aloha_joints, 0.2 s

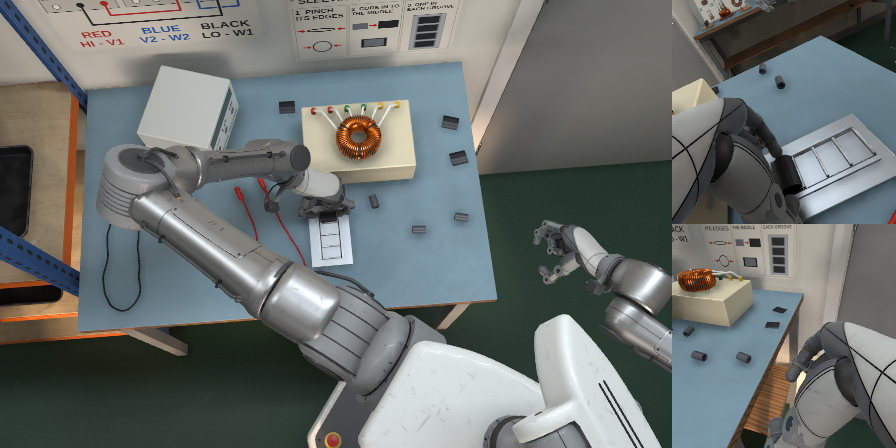R joints 39 45 -75 120 36 -35 65, 458 21 92, -34 47 -82, 81 59 0, 27, tips 15 21 122, 17 81 123, 7 47 80, -11 43 71. L joints 1 90 -45 113 124 -30 -62, 328 447 19, -19 -14 -97, -60 80 0, 28, tips 15 -19 122, 17 -81 123, 6 -47 80, -11 -44 71. Torso joints 813. Base. Camera -28 172 1382, 25 17 -95, 52 -85 -2
[0.020, 1.565, -0.790, 1.965, 2.167, -0.516, -1.089, 0.27, 0.015, -0.019, 0.122, 0.017, -0.081, 0.123, 0.006, -0.047, 0.080, -0.011, -0.044, 0.071, 0.682, 0.787, -1.310, 2.102, 0.627, -0.612, 1.137, 0.26, 0.015, 0.021, 0.122, 0.017, 0.081, 0.123, 0.007, 0.047, 0.080, -0.011, 0.043, 0.071, 0.813, 0.000, 0.000, 0.000]

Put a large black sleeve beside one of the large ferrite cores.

[0.018, 1.632, -0.801, 2.050, 2.110, -0.425, -1.039, 0.28, 0.014, -0.020, 0.122, 0.017, -0.081, 0.123, 0.006, -0.047, 0.079, -0.011, -0.044, 0.071, 0.682, 0.788, -1.310, 2.103, 0.627, -0.612, 1.137, 0.26, 0.014, 0.021, 0.122, 0.016, 0.080, 0.123, 0.007, 0.047, 0.080, -0.011, 0.043, 0.071, 0.813, 0.000, 0.000, 0.000]
